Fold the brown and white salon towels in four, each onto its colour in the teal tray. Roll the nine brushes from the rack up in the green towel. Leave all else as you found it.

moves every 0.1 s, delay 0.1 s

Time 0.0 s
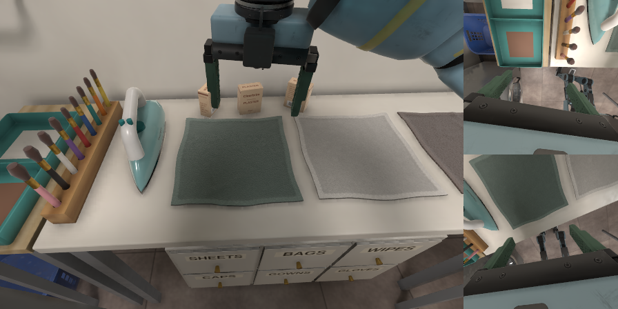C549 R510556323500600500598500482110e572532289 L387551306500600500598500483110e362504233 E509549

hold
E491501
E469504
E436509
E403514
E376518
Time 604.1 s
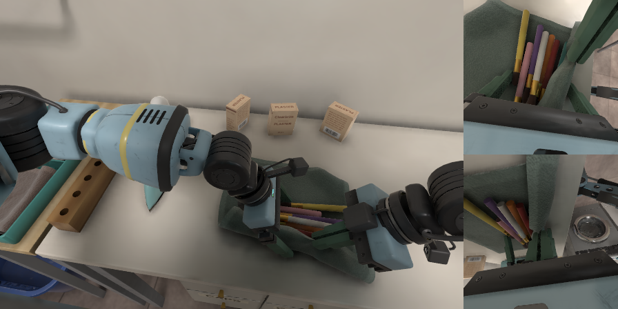C549 R538605289444583510484501401003e632534248 L530615301555583488483497401108e424555311 E509549

R501497505 L501501501
R501496505
R500496505 L500501501500500500497
R500496505
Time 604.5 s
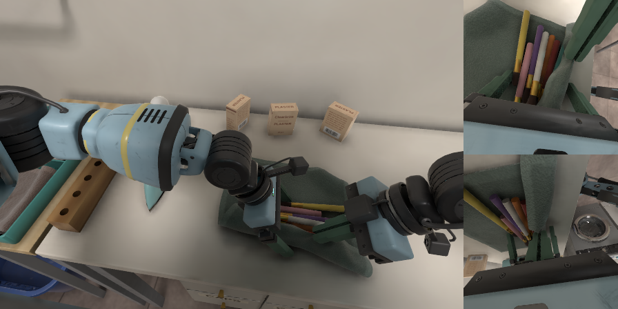C549 R539603291444583509484500401003e632533249 L530615301555582487483496401108e424555311 E509549

R500496504 L500501501499500500496
R501497505
R501497505 L500501501500500501497
R501497505
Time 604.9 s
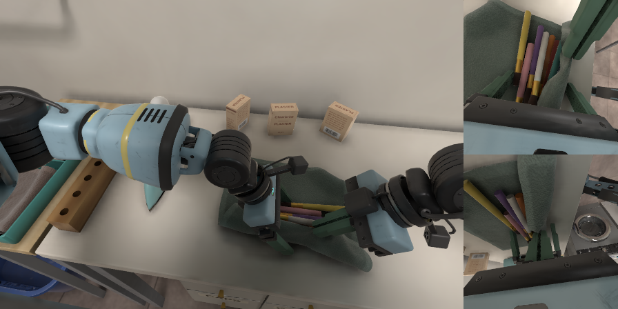C549 R539602294445583509484500401003e632533249 L530615302555582487484496401101e424556311 E509549

R501496505 L501500501499500500496
R501496505 L501500502
R501497504 L500501502499500500497
R501497504 L500501502
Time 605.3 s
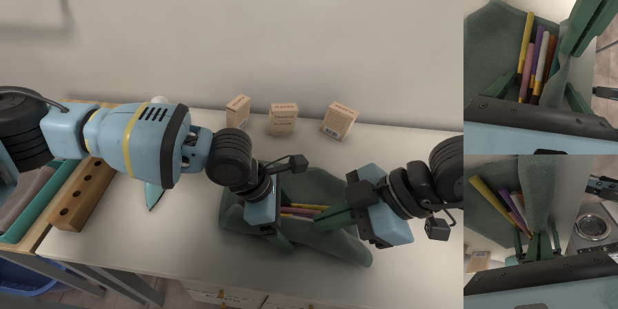C549 R539600295444583509484500401003e631532250 L530615302555582487484496401094e424556311 E509549

R501497504 L500501502500500500497
R501497505e499496501 L501501502
R501497505 L501501502500500500497
R501497505
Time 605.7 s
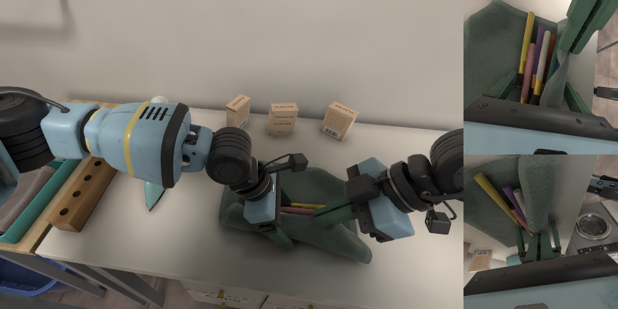C549 R540599297444583509484500401003e631532250 L530615303555582487483496401088e424556311 E509549

R500497504 L500500501
R500498503
L500501501
hold
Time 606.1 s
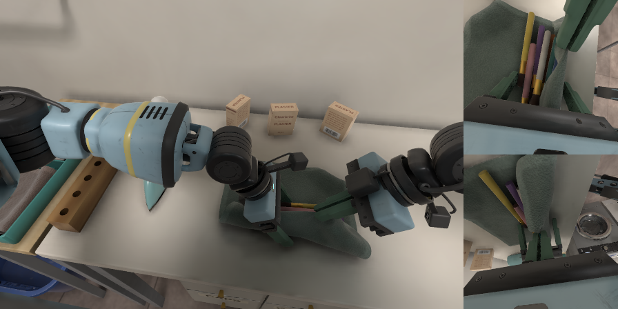C549 R540598299444583509484500401003e630531251 L530615303555582487483496401088e424556311 E509549

hold
L500500500499499501500
L500500500499499501503
R500499501 L500501501500500500503
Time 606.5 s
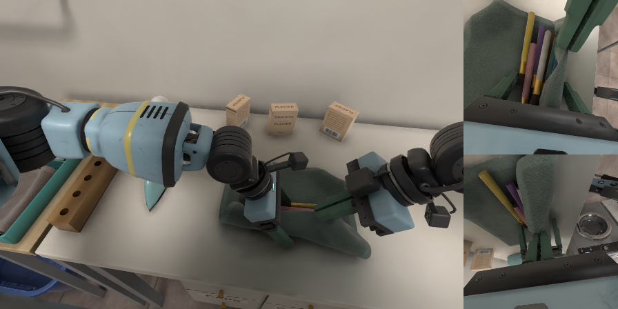C549 R540598299444583509484500401003e630531251 L530615304555583487484495401088e424556311 E509549

R500497503 L500501501500500500494
R501497504 L500501502499500500500
R501497504 L501501502499500500490
R501497504
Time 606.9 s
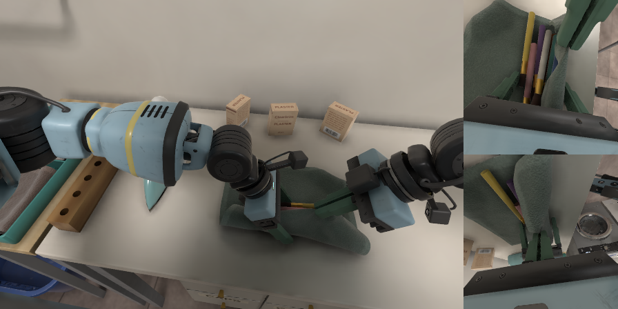C549 R540597300445583509484500401003e630531251 L530615304555582487484495401081e424556311 E509549

R500497504 L500500501
R500497504
R501497505 L500501501499500500495
R501497505 L501501501
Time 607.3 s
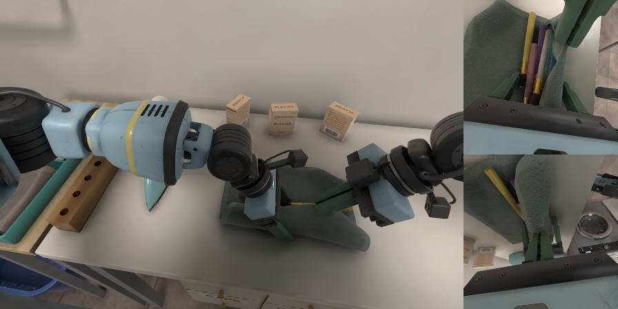C549 R540596302445583509484500401003e630531251 L530615305555582487484495401076e424556311 E509549

R501497504 L501501502
R501498503
R501498503 L500501502500500500496
R500498504
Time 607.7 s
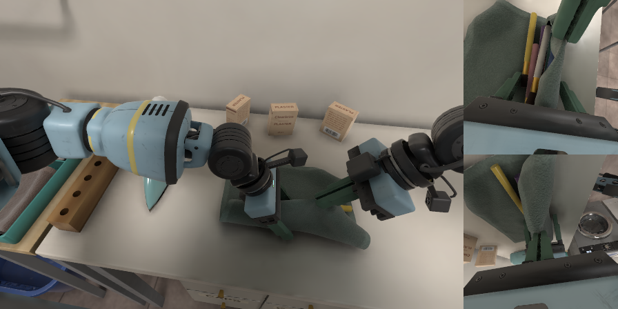C549 R541595304445583509484500401003e630530252 L531615305555582486484494401072e424556311 E509549

R500497504 L500501501499500501497
R501497503
R501497503 L501501501500500500497
R501498504 L501501502500500500500
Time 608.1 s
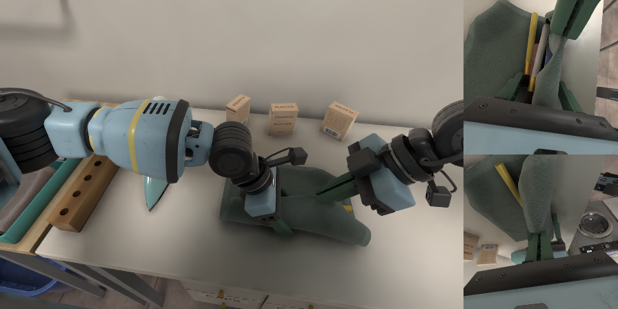C549 R541593305445583509484500401003e629530252 L531615306555583486484494401065e424556311 E509549

R500498504
R500498503
R500498503 L500500501499500500500
hold
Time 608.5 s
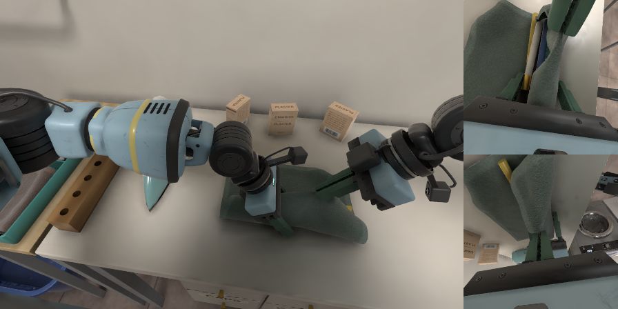C549 R541592306445583509484500401003e629530253 L531615306555582486484494401065e425556311 E509549

R500499501
hold
hold
hold
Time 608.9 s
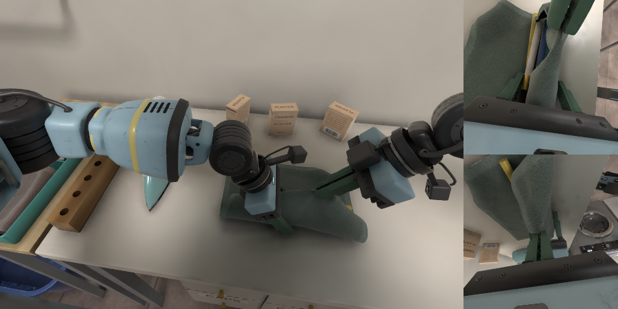C549 R541592307445583509484500401003e629530253 L531615306555582485484493402065e424556311 E509549

hold
hold
hold
hold
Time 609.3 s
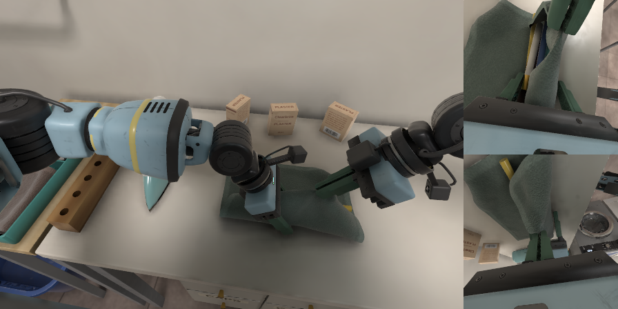C549 R541592307445583509484500401003e629530253 L531615306555582485484493402065e424556311 E509549

hold
hold
hold
hold
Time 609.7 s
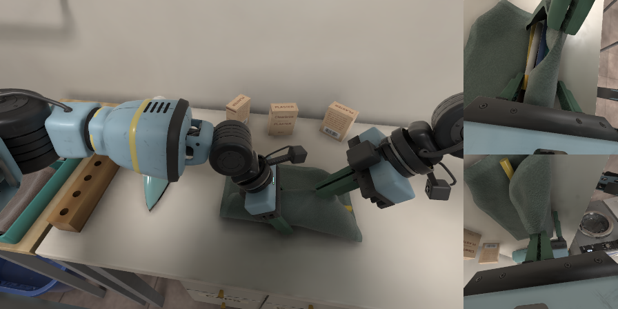C549 R541592307445583509484500401003e629530253 L531615306555582485484493402065e424556311 E509549

hold
R501502502499500501500 L500501501500500500503
R501503505498500501500 L500501502500500500496
R501503506497500500500
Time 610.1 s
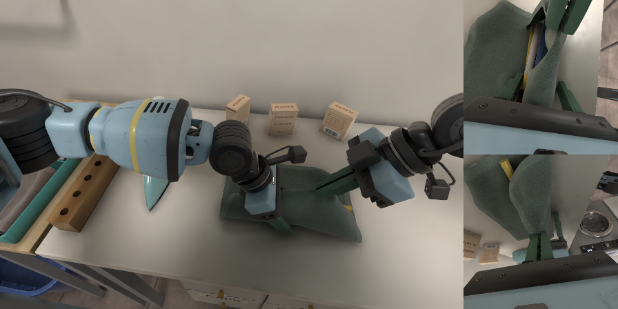C549 R541593307444582509484499401003e629530253 L531615307555582486484493402068e424557311 E509549

R501503506497500500500 L500501501499500501495
R501504505497500501500 L501501501
R501505505497500501500 L501500501500500500497
R501505505497500500500
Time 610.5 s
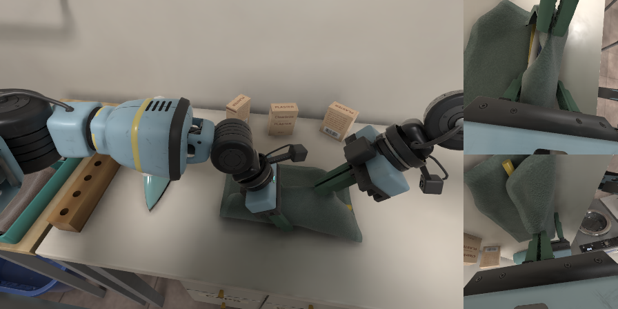C549 R542594310443582505484495401003e628532255 L531615307554583485484493402056e425557311 E509549

R501505505497500500500 L500501500
R501505504497500500500
R501506504496500501500
R500506504496500501500
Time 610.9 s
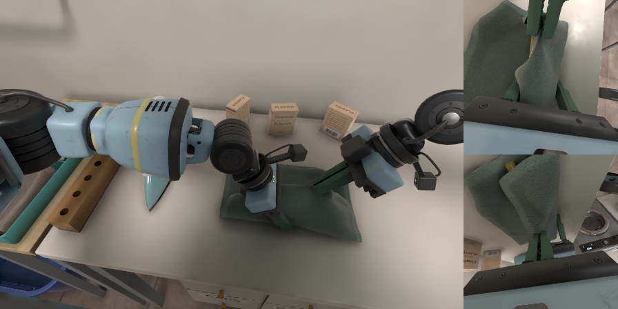C549 R542596312443582501484491402003e626533258 L531615307555582485484493402056e425557311 E509549

R500506504496500501500e496501506 L500501500500500500505
R501506504496500500500
R501506503496500500500
R500508503496500501500 L500501500499500500496
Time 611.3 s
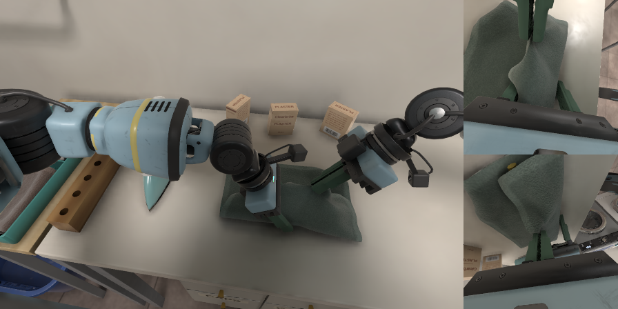C549 R542599313442582497484485402003e625534260 L531615307555582486484493402061e425557311 E509549

R500507503496500501500
hold
R500501500
R500501500
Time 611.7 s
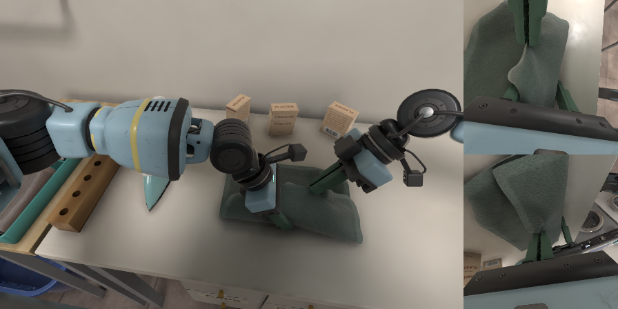C549 R542601314442581493485481403003e623536262 L531615307555582485484493402057e425557311 E509549

L500501500
hold
hold
R500502501498500500500
R501505503497500500500
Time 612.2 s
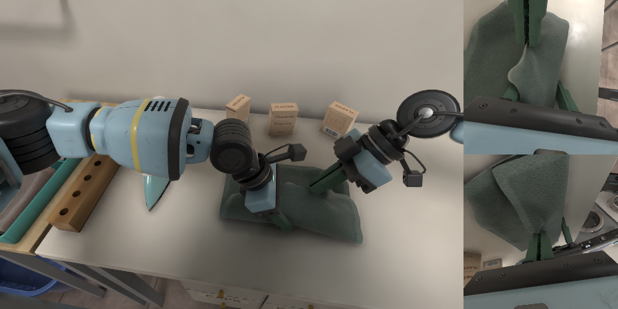C549 R542601314442581493484481403003e623536262 L531615307555582485484493402057e425557311 E509549

R501506503496500501500
R500506502496500501500
R500506501497500500500
R500505501497501500500
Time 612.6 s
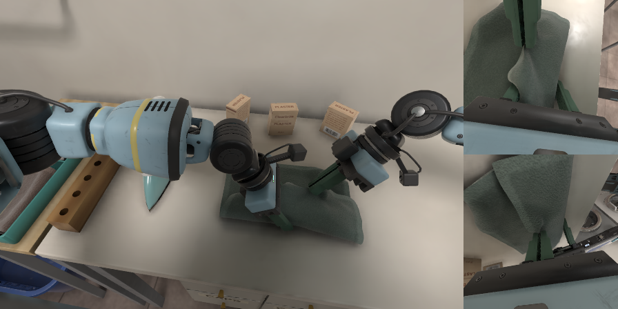C549 R542604315441580489485476404003e622538264 L531615307555582485484493402057e425557311 E509549

R500505501497500501500
R500506500497500501500
R500506500497500500500
R500505499497500500500
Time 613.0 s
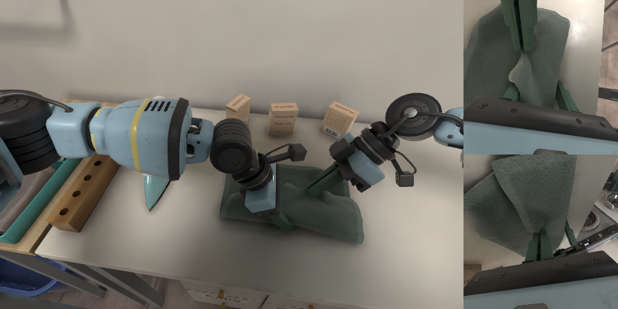C549 R542606316440579486485472405003e621540265 L531615307555582485484493402057e425557311 E509549

R500505499497500501500
R500505499497500501500
hold
hold
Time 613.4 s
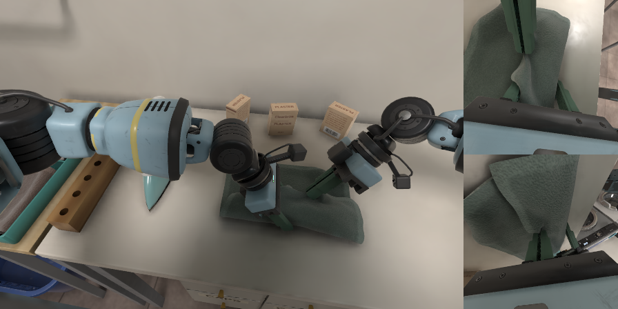C549 R542608315440578483485468406003e620542266 L531615307555582485484493402057e425557311 E509549

hold
hold
hold
R500503500499500500500 L500500500502500500506
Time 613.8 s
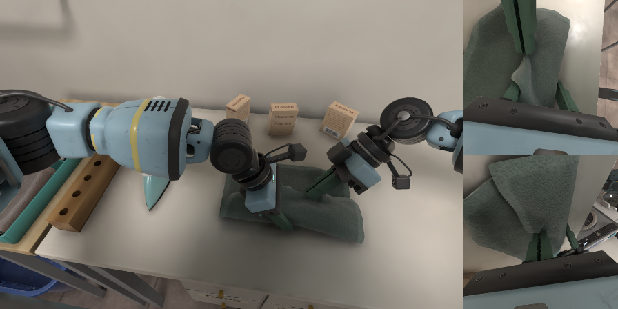C549 R542608315440578483485468407003e620542266 L531615307555582485484493402057e425557311 E509549

R500505500498500500500 L500499501504500500505
R500505500498500500500 L500499502505500500500
R500504500498500500500 L501499502504500499509
R500503499 L501499502504500499500e500494500
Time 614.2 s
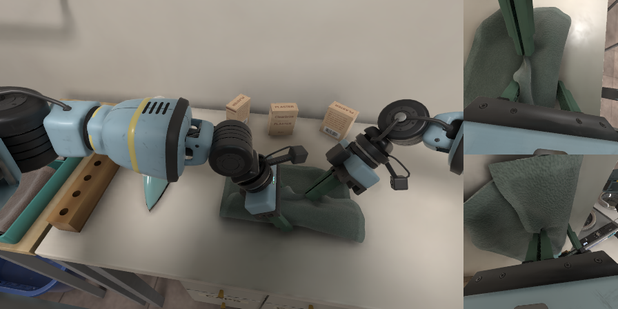C549 R542610315440578481485466407003e620543267 L531614308555583490484499401062e424556311 E509549

R500503499 L501499504503500500517
R500502499 L501498505503500500500
L501499505504500499504
L501498504506500499500
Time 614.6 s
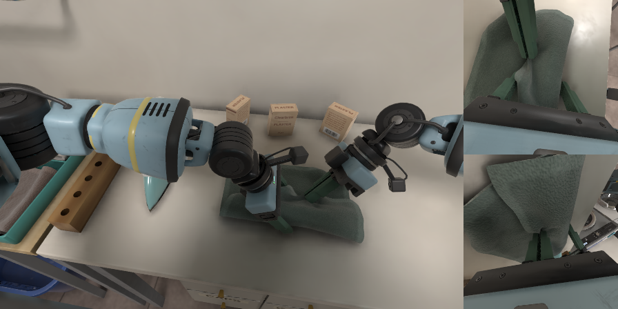C549 R542611315440577481485465407003e619544267 L531614310556583494484504401084e425555311 E509549

L500498503508500499505
L500497502509500499500
L500496502508500499505
L500496502508500499500
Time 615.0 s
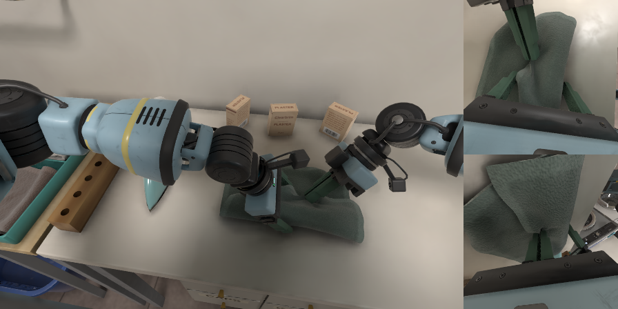C549 R543611315440577481485465407003e619544267 L531613311557582504484515402094e424553311 E509549

L500496502508500499500
L501497501505500499500
hold
hold
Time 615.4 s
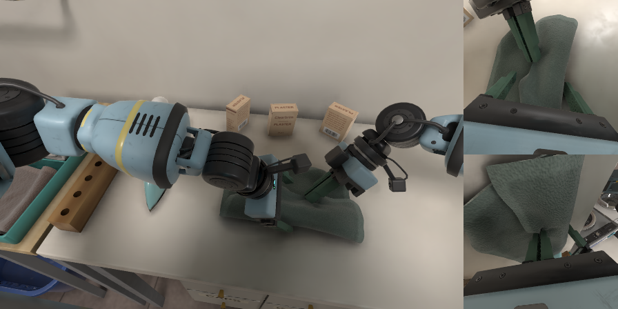C549 R543611315440577481485465407003e619544267 L532612312559580511484524404094e424553311 E509549

hold
L499502500497500500500
L499503500494500501500e501497501
R499501500 L500504501493500501500e502496501
L501503500493500501500
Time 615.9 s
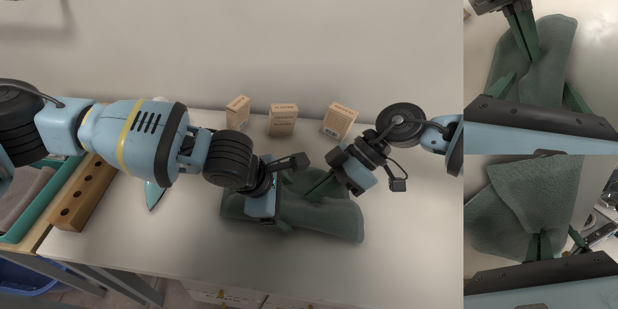C549 R543611315440578481485465407003e619544267 L531612311558581507484520403094e424552311 E509549

L500502500492500501500
R500501499 L500503500492500501503
L500503501493500501500
L500503500493500501493
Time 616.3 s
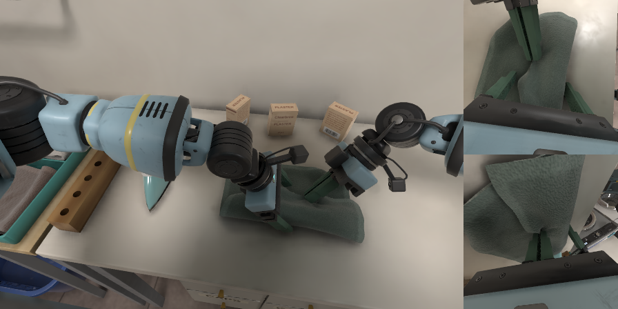C549 R542611315440577481485465407003e619544267 L532614312557582498484509402095e425553311 E509549

L500502499495500501500
L500500498498500501490
L500500498500500500500
L500500498501500500495
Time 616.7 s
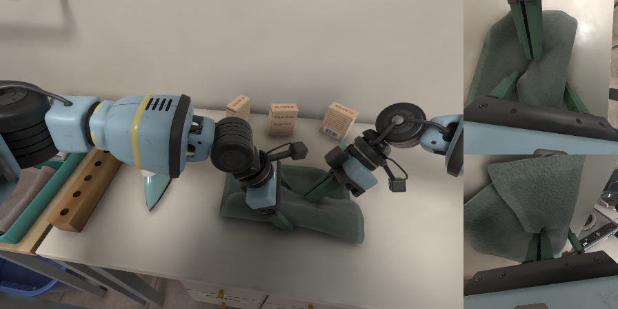C549 R542611315440577481485465407003e619544267 L532614311556583492484501401085e425554311 E509549

L499500498500500500500
L499500498500500500496
L500500498
L500500498500500500496
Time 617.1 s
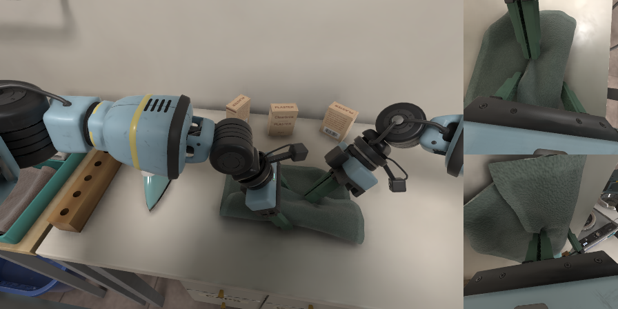C549 R542611315440577481485465407003e619544267 L531614310556583492484502401076e425554311 E509549

R500500500 L500500497
R500499500501500500500 L499500497500500500496
hold
R500499500 L500500498500500500496
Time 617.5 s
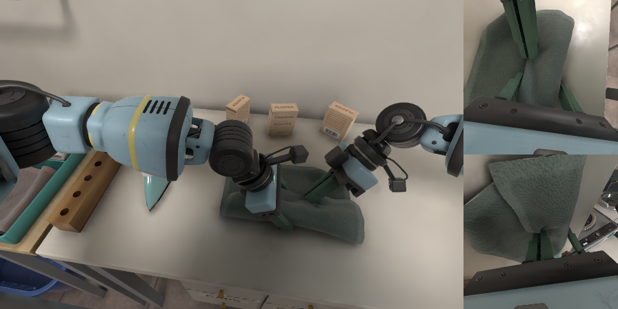C549 R542611315440578481485466407003e619544267 L531614309556583492484502401068e425554311 E509549

R500499500500500500500 L500500498
R500499500501500500500 L500500497500500500495
R500499499
R500499499 L500501498
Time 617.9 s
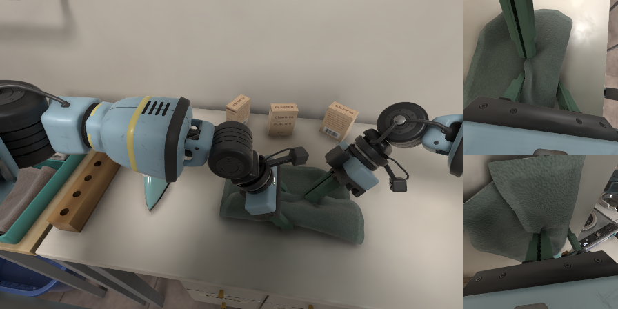C549 R542611315440578482485467407003e620543266 L531614308556583492484502401059e425554311 E509549

R500499500500500500500
hold
hold
hold
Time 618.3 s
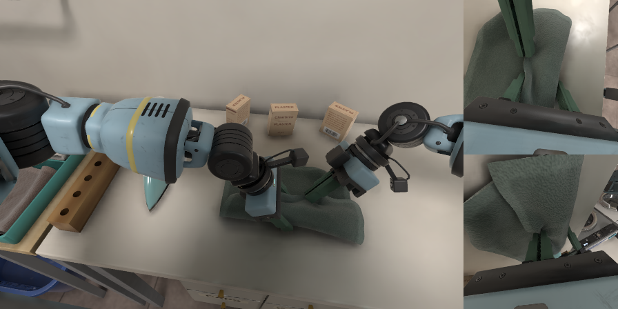C549 R542610315440578483485468407003e620543266 L531614308556583492484502401059e425554311 E509549

hold
hold
hold
hold
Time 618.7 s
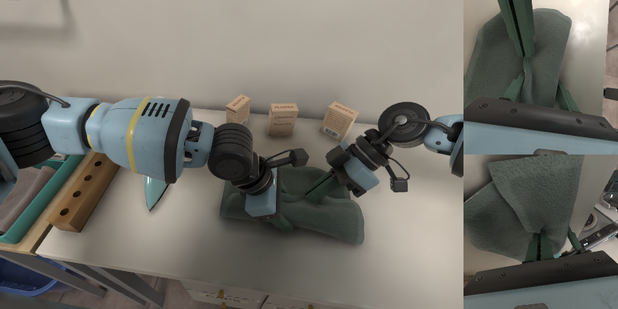C549 R542610315440578483485468407003e620543266 L531614308556583492484502401059e425554311 E509549

R500500499 L499500499500500500497
L499500498500500500505
R500499499 L500500497500500500509
L500500497500500500497
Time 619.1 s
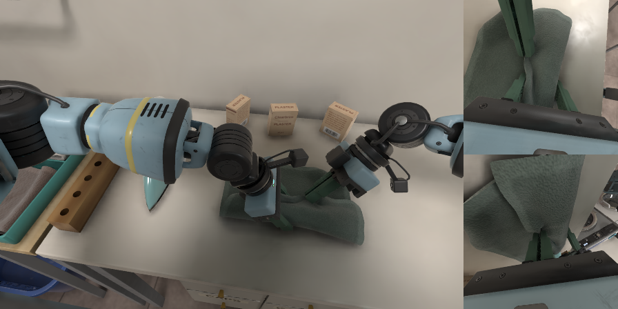C549 R542610314440578483485468407003e620543266 L531614307556583493484502401055e424554311 E509549

R500498500
R500498500500500500514
R500499501500500500506
R500499502
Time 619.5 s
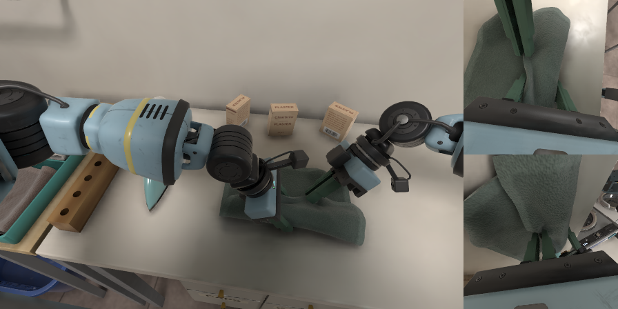C549 R542609314440578483485468407014e620543266 L531614307556583493484502401053e424554311 E509549

R500498502500500500497
R501497503 L500500499500500500504
R502493504502500500500
R503488505504500499505 L500500500500500500496
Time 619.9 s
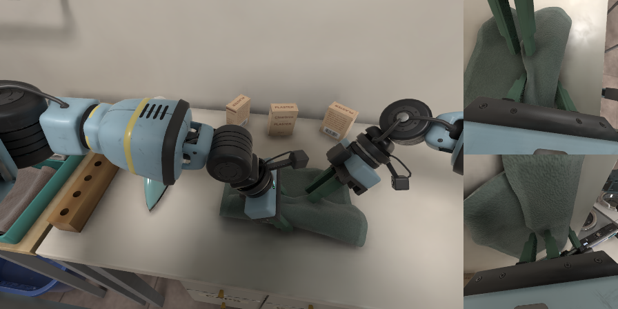C549 R542609315440578483485468407017e620542266 L531614306556583493484502401056e424554311 E509549

R505487507505500499500 L500500499
R505488509506500499500
R505494513507500499500 L499501498
R504499518507500499503e497496503 L499500497
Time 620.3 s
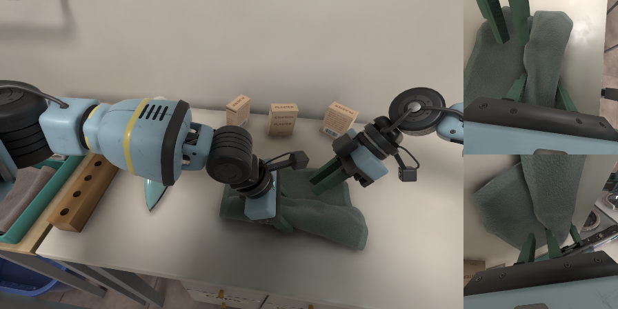C549 R544604318441580489484475404022e621540265 L531614306556583493484502401053e424554311 E509549

R504504522507500499500 L500500496e501497501
R504505525507500499500 L500500496e501496500
R504505523507500499500 L500500497
R503507519508500499500 L500500498
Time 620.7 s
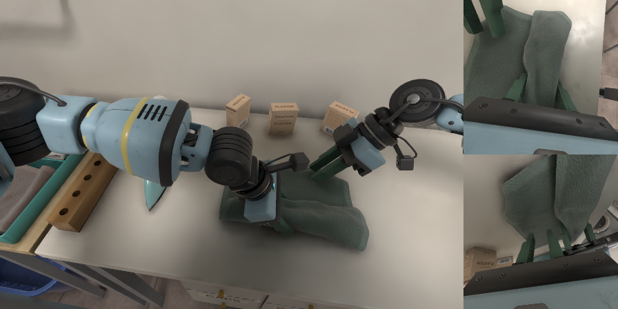C549 R546604327442582497484485402025e619539267 L530614305556583493484502401053e424553311 E509549

R503509514507500499500
R502509510506501499505 L500500499
R500512507505501499500
R499513504505500499500
